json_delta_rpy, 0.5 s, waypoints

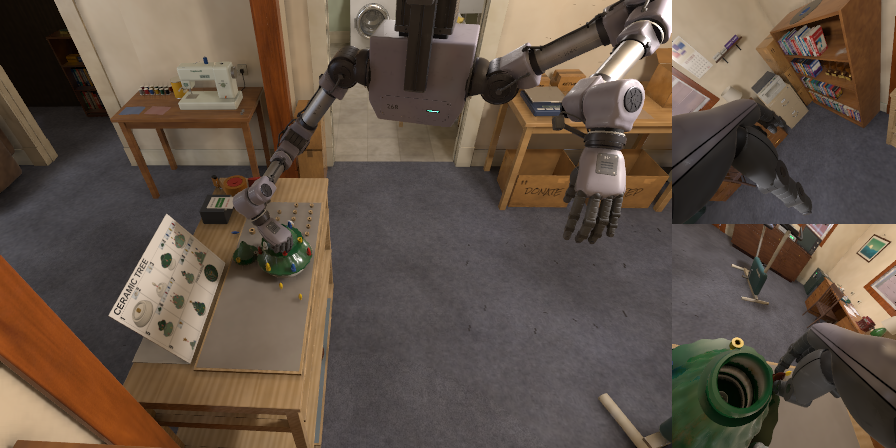R 369 -363 1018, 0 0 -100, 18 98 0, 0, tips 14 36 123, 21 57 125, 5 45 63, -12 43 56, -28 40 50. L 489 386 1466, 0 0 -100, -100 0 0, 96, tips 15 12 123, 26 -105 124, 5 -106 125, -16 -106 122, -40 -102 103. Base. Camera 1178 137 1996, -69 -25 -68, -32 95 -4

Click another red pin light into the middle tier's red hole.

{"right": {"position": {"x": -0.5, "y": 0.0, "z": 3.4}, "rotation": {"roll": -0.1, "pitch": 0.3, "yaw": 0.0}, "thumb": {"thumb_x": 3.6, "thumb_y": 12.4, "thumb_z": -4.1}, "index": {"index_x": -1.1, "index_y": -13.6, "index_z": -5.1}, "middle": {"middle_x": 0.0, "middle_y": 0.1, "middle_z": 0.0}, "ring": {"ring_x": 0.2, "ring_y": -0.4, "ring_z": 0.2}, "little": {"little_x": 0.2, "little_y": 0.1, "little_z": -0.1}}, "left": {"position": {"x": -0.5, "y": 0.1, "z": -0.1}}}
